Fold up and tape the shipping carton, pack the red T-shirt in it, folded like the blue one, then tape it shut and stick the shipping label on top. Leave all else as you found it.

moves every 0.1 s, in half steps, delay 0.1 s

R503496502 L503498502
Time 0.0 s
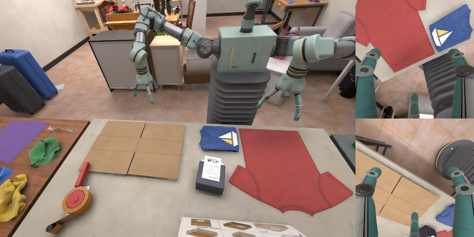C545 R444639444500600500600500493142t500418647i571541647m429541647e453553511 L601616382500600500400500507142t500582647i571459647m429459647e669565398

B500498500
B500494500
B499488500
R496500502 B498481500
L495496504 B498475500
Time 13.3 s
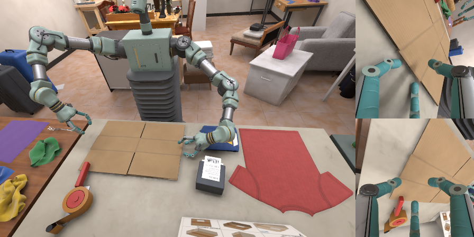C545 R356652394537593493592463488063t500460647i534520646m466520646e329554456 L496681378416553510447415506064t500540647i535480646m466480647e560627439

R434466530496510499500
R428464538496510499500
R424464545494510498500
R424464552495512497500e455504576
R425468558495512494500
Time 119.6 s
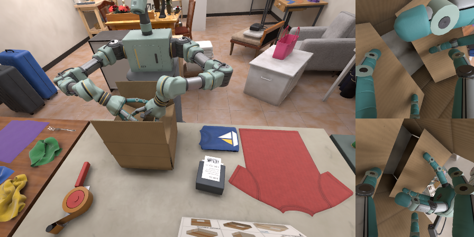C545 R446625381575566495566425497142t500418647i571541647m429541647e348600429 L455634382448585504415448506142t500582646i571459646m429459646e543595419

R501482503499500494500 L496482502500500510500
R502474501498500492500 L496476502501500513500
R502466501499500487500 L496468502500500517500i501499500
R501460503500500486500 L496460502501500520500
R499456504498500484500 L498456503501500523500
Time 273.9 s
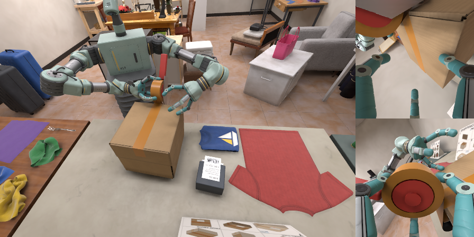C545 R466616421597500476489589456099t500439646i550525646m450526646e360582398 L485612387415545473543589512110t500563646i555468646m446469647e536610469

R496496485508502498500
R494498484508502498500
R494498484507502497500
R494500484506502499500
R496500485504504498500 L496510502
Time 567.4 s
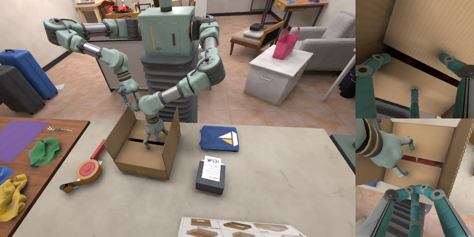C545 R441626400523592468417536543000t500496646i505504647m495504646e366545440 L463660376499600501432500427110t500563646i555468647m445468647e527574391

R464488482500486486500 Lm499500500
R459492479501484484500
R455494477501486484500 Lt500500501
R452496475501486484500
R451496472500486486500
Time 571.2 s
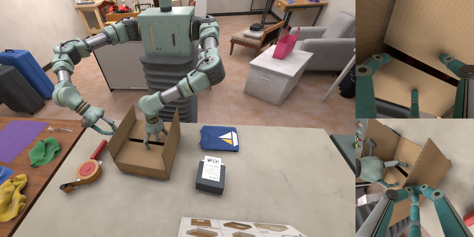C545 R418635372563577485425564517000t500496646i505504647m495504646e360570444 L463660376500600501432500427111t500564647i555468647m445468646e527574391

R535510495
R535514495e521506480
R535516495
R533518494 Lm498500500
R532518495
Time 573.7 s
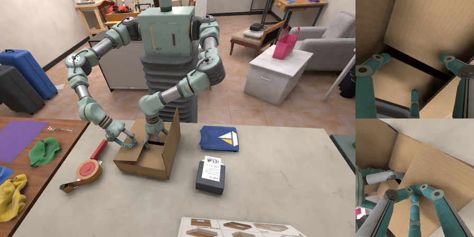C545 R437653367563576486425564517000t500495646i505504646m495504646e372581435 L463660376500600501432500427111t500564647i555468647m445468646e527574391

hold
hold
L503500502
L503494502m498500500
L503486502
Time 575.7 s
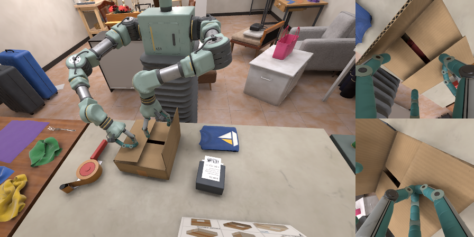C545 R437654367563576486425564517000t500495646i505504646m495504646e372582435 L464634378500600500462500407110t500563647i555469647m445468647e531557391

R501512503 L504472515500460500500
R501512503 L503474514500462500500
R499510504 L503476514500462500500
R498510503 L503480514500460500500
R498508503 L503482514500460500500
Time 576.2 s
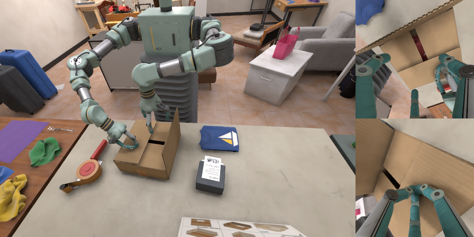C545 R437656367563576485425564517000t500495646i505504646m495504646e373584435 L464628381500600500494500400110t500563647i555469647m445468647e532555391

L504484512500460500500
L505484511500458500500
L506486509500456500500
L508486510500456500500
L512488511500454500500
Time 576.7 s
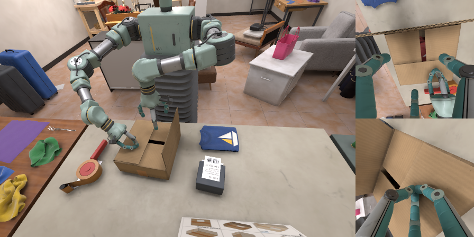C545 R437657367563576485425565517000t500495646i505504646m495504646e373584435 L465625383500600500525500403110t500563647i555469647m445468647e534554391

L515488510500454500500
L518488510500454500500
L518488510502456501500
L519490511502456501500
L519492511500456500500
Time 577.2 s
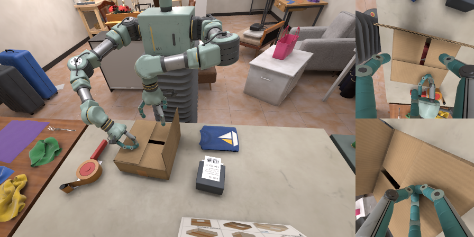C545 R437657367563576485425564517000t500495646i505504646m495504646e373584435 L468623384499600500553500415110t500563647i555469647m445468647e537555391

L520492509501454498500
L520492509500454500500
L520492509500454500500
L519496511500456500500
L519498511500456500500
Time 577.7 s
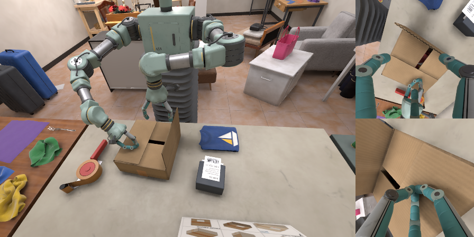C545 R437657367563576485425564517000t500495646i505504646m495504646e373584435 L472622386500600500579500438110t500563647i555469647m445468647e541556391

L518502510500458500500
L518506510500462500500
L519510508500466500500
L517514507500468500500
L513516506500472500500
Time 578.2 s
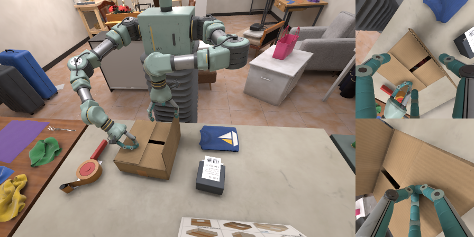C545 R437657367563576485425564517000t500495646i505504646m495504646e373584435 L476624388500600500594500466110t500563647i555469647m445468647e546559392

L505518506500476500500
L502522504500482500500
L498526503
L497530505
L495530504
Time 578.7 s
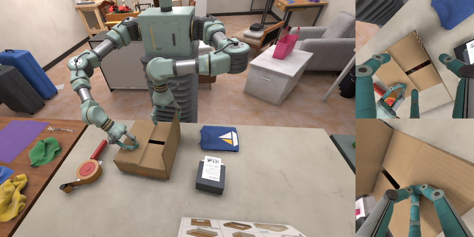C545 R437657367563576485425564517000t500495646i505504646m495504646e373584435 L476629388500600500597500477110t500563647i555469647m445468647e546564391

L498524503
L499516502
L499506502
hold
hold
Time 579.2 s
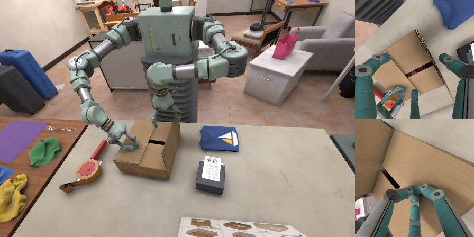C545 R437657367563576485425564517000t500495646i505504646m495504646e373584435 L476633388500600500597500477110t500563647i555469647m445468647e546566391

hold
L501498503
L498498503
L495500504
L492500504
L489500505
L486500507
L483500508
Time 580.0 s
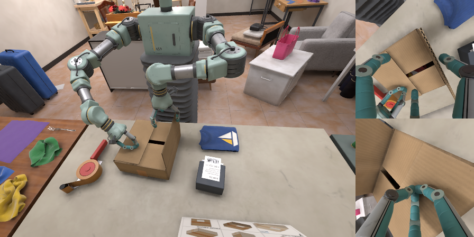C545 R437657367563576485425564517000t500495646i505504646m495504646e373584435 L474633389500600500597500477110t500563647i555469647m445468647e544567391

L480502508
L476502508
L472506510t500499500
L470508509
L472510510
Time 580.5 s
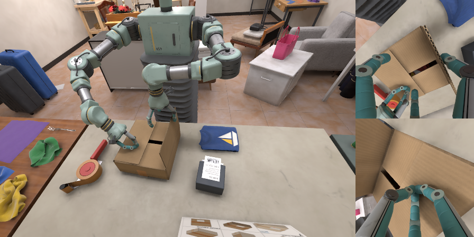C545 R437657367563577485425564517000t500495646i505504647m495504646e373584435 L470634390500600500597500477112t500565646i555469647m445468647e540567391

L472510510
L474512509t500495501
L476512508
L478514507t500494501
L478516507t500494501
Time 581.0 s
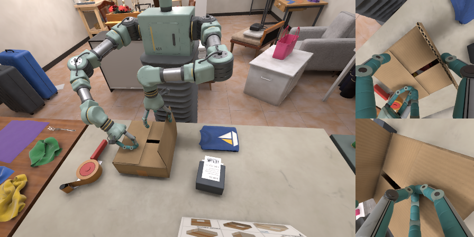C545 R437657367563577485425564517000t500495646i505504647m495504646e373584435 L463637392500600500597500478112t500566646i555469647m445468647e533570391

L479516505t500494501
L479518505t500494501
L479518505
L482518505t500494500
L485518504
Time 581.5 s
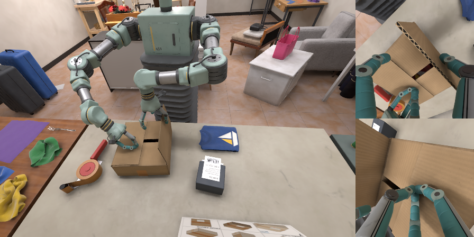C545 R437657367563577485425564517000t500495646i505504647m495504646e373584435 L459641392500600500597500478111t500563647i555469647m445468647e528573391

L487520505
L487520505
L488520504t500497500
L491520503t500498500
L492522504
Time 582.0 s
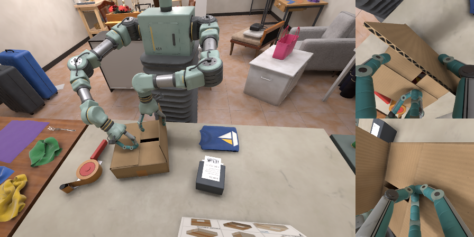C545 R437657367563577485425564517000t500496646i505504647m495504646e373584435 L456645393500600500597500478109t500561647i555469647m445468647e526575391

L493524503t500499501
L495524504t500499501
L496524502t500499501
L498524503
L498524503
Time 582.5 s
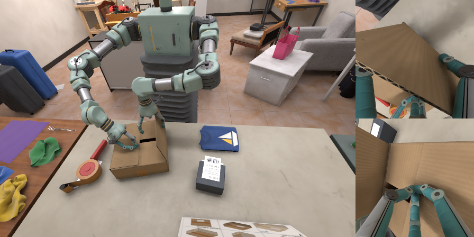C545 R437657367563577485425564517000t500496646i505504647m495504646e373584435 L455650393500600500597500478110t500563647i555469647m445468647e524579392

L498522503t500498500
L500518500
L503520502t500501499
L506522502
L506526502t500502500
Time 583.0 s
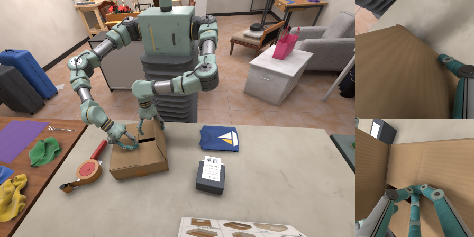C545 R437657368563577485425564517000t500495646i505504647m495504646e373584435 L454653393500600500597500477109t500562647i555469647m445468647e523581392

L506528502
L509530501t500501500
hold
L511530502
L511530502
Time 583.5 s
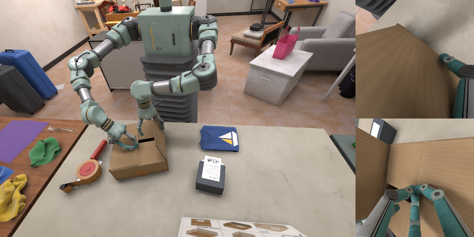C545 R436657368563577485425564517000t500495646i505504647m495504646e373584435 L453653393502600500597498477110t500563647i555469647m445468647e521581393

hold
hold
L511524502
L511514502
L511498502
L509480501
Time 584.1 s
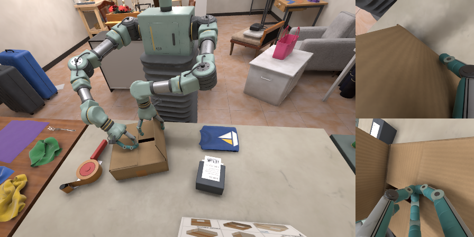C545 R436657368563577486425564517000t500495646i505504646m495504646e373584434 L454653393502600500597498477111t500563647i555469647m445468647e522580393

L506462502
L503446502
L502436504
L502436504
L502436501
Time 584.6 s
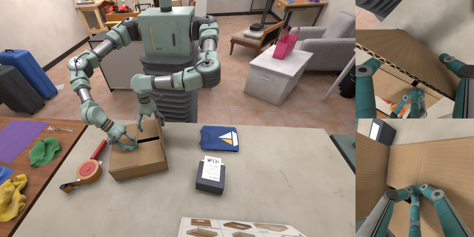C545 R436657367563577485425564517000t500496646i505504647m495504646e373584435 L454643393500600500597500477111t500563647i555469647m445468647e524574391

L502440501
L503452502
L504466501
L503482502
L502490501
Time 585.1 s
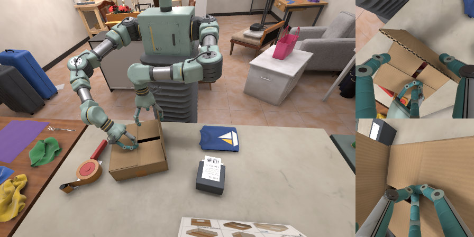C545 R436657367563577485425564517000t500495646i505504647m495504646e373584435 L454634393500600500597500477111t500563647i555469647m445468647e525568391

hold
hold
hold
L504498501500498500500
L508498498499496497500
L513500495501490496500
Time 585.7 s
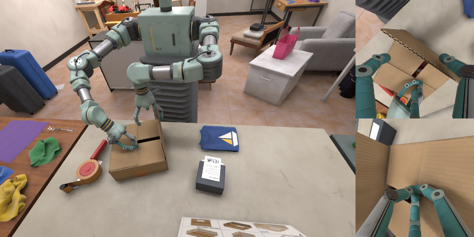C545 R436657367563577485425564517000t500495646i505504647m495504646e373584435 L454634393500600500598500478111t500563647i555469647m445468647e525568391

L516500491500486493500
L521502487498482492500
L525504485498480489500
L526508486499478487500
L528512488499476487500
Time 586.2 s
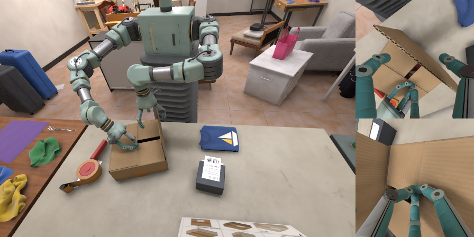C545 R436657367563577485425564517000t500495646i505504647m495504646e373584435 L459635390507600500599493491111t500563647i555469647m445468647e525567391

L526514491501476488500
L526516494501476488500
L526518494499476487500
L527522496499476487500
L524530500500480490500
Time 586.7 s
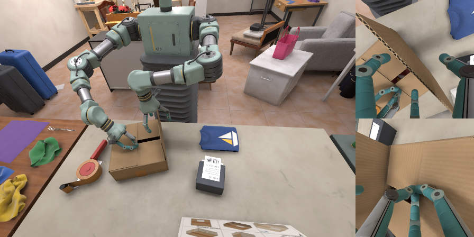C545 R436657367563577485425564517000t500495646i505504647m495504646e373584435 L464638388515599502599485507111t500563647i555469647m445468647e525568391

L523538501498484492500
L521544505499488494500
L518544505498492496500
L513536506499494497500
L509524504
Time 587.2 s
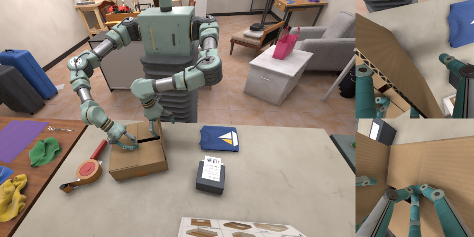C545 R436657367563577485425564517000t500495646i505504647m495504646e373584435 L468647388520598503596480517111t500563647i555469647m445468647e525573391

L505512503
L503504502500498500500
hold
hold
hold
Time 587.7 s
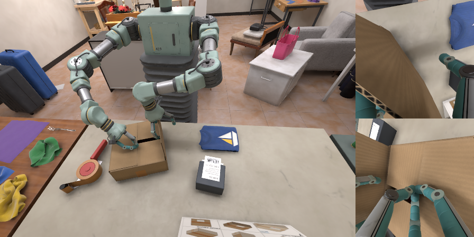C545 R436657367563577485425564517000t500495646i505504647m495504646e373584435 L469650389520598504596479519111t500563647i555469647m445468647e525576391

L503498502
L505498503
L509498504
L512498503
L517496504
L519496504500502500500
L522496500500506500500
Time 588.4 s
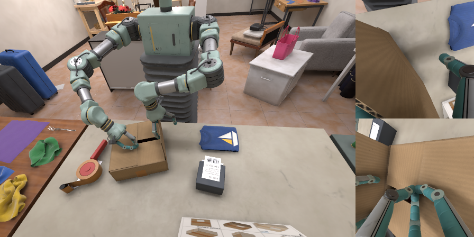C545 R436657367563577485425564517000t500495646i505504647m495504646e373584435 L471650389520598504596479519111t500563647i555469647m445468647e527576391

L522498496500508500500
L522498493500512500500
L523498491500512500500
L522498489500512500500
L522498489500512500500i500502500
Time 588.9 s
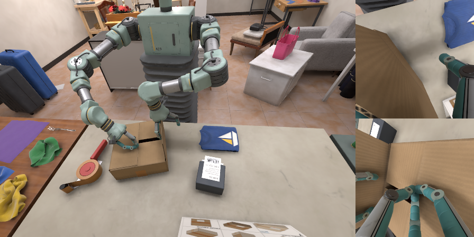C545 R437657367563577486425564517000t500495646i505504647m495504646e373584435 L475650387521598502597479512111t500563647i555467647m445468647e531575391

L521498490500512500500
L521498490500512500500i500503500
L521498490500512500500
L521498490500512500500
L519498494500510500500i501503500
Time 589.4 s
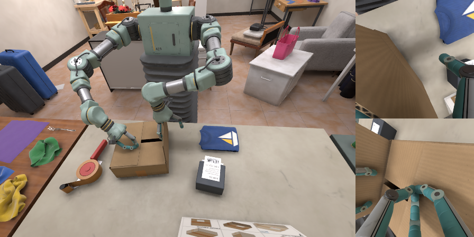C545 R437657367563577486425564517000t500495646i505504647m495504646e373584435 L479650385520598501598479504111t500563647i554467647m445468647e534574391

L516498494498510499500
L512498496i501504500
hold
L506498499500502500500
hold
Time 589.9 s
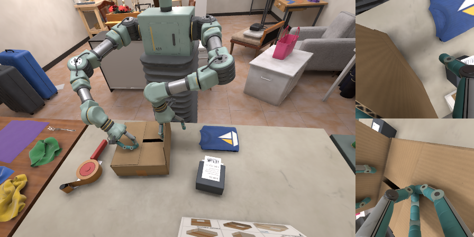C545 R437657367563577486425564517000t500495646i505504646m495504646e373584435 L481650383521598499598479499111t500563647i555468647m445468647e537573391

Li501503500
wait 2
L504498501500502500500i501503500
L506498499500504500500
L512496496500508500500
L514496493500510500500
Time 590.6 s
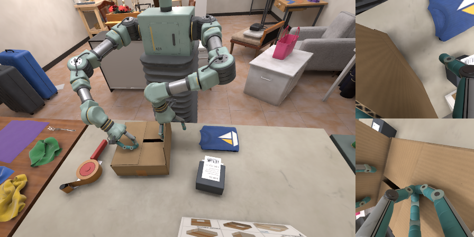C545 R437657367563577486425564517000t500495646i505504646m495504646e373584435 L482650383521598499598479497111t500563647i555468646m445468647e537572391

L518496491500512500500
L520498489500514500500
L522498489500514500500
L522498489500516500500
L521498490500516500500
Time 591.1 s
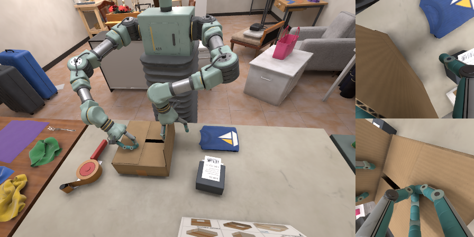C545 R437657367563577486425564517000t500495646i505504646m495504646e373584435 L486650380521598497597479488111t500563647i555469646m445468647e541571391

L520498489500516500500
L520498489500514500500
L517498490500512500500
L514498493500510500500
L511498495
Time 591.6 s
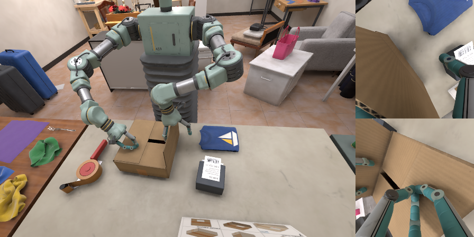C545 R437657367563577486425564517000t500495646i505504646m495504646e373584435 L489650377520598495596479479111t500563647i555469646m445468647e543570391

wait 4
Li502502501
hold
R502504501
R502508501
R502510504 Li500503500
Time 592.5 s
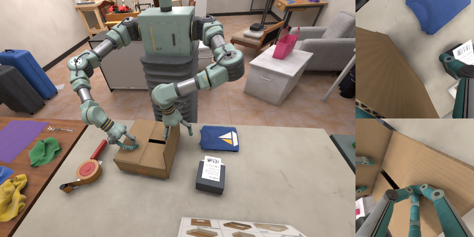C545 R437657367563577486425564517000t500495646i505504646m495504646e373584435 L490650377520598495595479478111t500563647i556468647m445468647e544570391

hold
R502510504 L502498501500502500500i500503499
R503510502
R503512502
hold
hold
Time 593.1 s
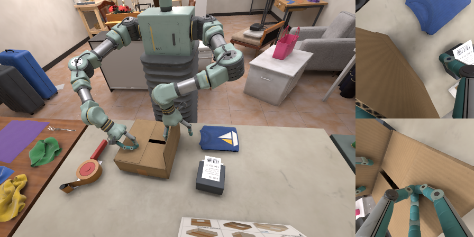C545 R436658367563576485425565517000t500495647i505503646m494503646e373585435 L490650377520598495595479477111t500563647i555468646m445468647e544570391

R503512502t500528480
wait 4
L502494501
L502492501
L501490503501500503500i500502501
L501488503
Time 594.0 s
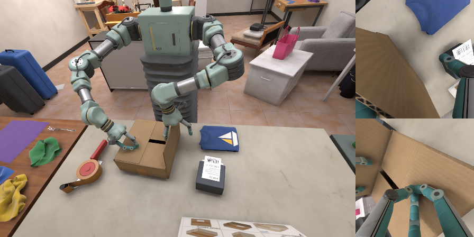C545 R436658367563576485426565517000t500494647i505502646m494502646e373585435 L490649377520598495595480477111t500563647i555469646m445468647e544569391

L499486504501500506500
L499484504
L498484506501500506500
L495482507501500506500
L495480507503498507500i500499499
